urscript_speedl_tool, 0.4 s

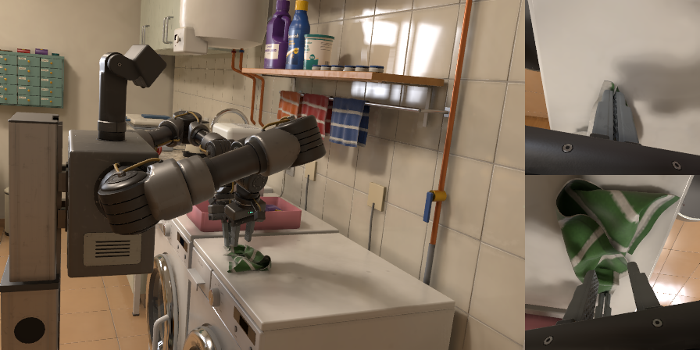R -23 451 1412, -5 95 30, -76 16 -63, 37. L -63 506 1542, 14 96 -22, 93 -5 37, 2. Base. Camera 1375, 2 18 98, 100 -8 0

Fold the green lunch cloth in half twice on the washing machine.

speedl(in_tool([0.004, 0.004, -0.004, -0.07, -0.03, 0.32]), a=5) # right
rq_move(169) # right
speedl(in_tool([0.000, 0.000, 0.000, 0.00, 0.00, 0.00]), a=5) # left
rq_move(244) # left
set_base([0.000, 0.000, 0.000])
